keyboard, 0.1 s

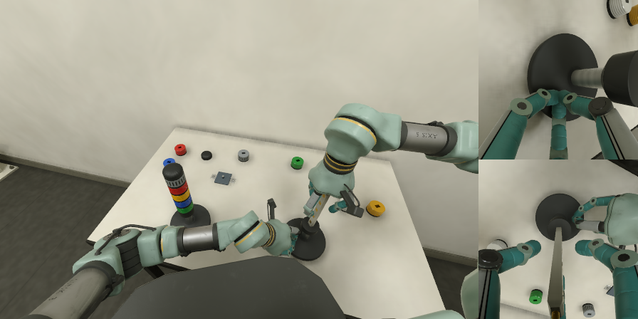R 206 453 286, 2 100 0, -93 2 36, 49, tips 0 -33 147, 28 16 147, -28 16 147. L 160 618 263, 61 76 24, 71 -65 28, 0, tips 0 6 146, 5 -2 146, -5 -2 146. Base. Head -10 45. Camera 1392, 0 71 70, 100 0 0

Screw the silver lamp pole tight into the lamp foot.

R> r1 s2 q1 j1 x1 L> z50
